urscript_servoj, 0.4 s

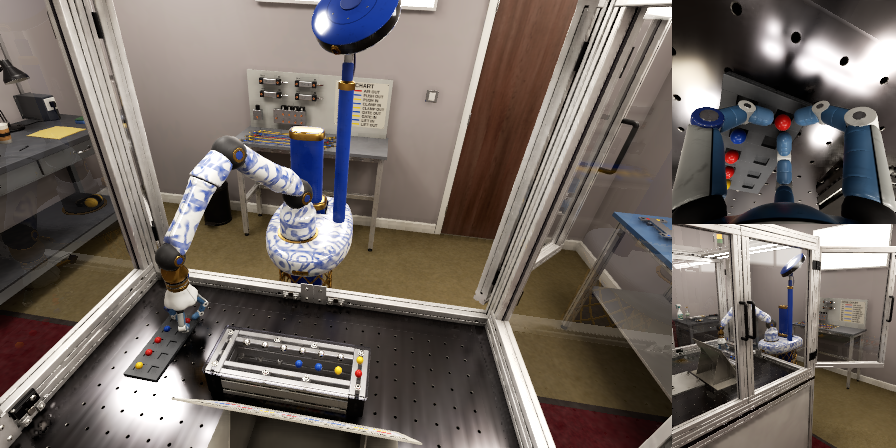R joints 39 44 9 95 -10 42 -103, 483 -263 862, 0 0 -100, 21 98 0, 26, tips 0 -21 132, 18 10 132, -18 11 132. Torso joints 554. Base. Camera 1169 209 1682, -85 -5 -52, -9 100 5
servoj([0.6725, 0.7667, 0.1606, 1.6631, -0.1675, 0.7265, -1.7930])
rq_move(208)
set_thumb([0.000, -0.021, 0.132])
set_index([0.018, 0.010, 0.132])
set_middle([-0.018, 0.011, 0.132])
set_torso([0.554])
set_base([0.000, 0.000, 0.0000])

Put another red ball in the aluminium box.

rq_move(231)
set_thumb([0.000, -0.015, 0.132])
set_index([0.012, 0.007, 0.132])
set_middle([-0.012, 0.007, 0.132])
set_base([0.000, 0.000, 0.0002])
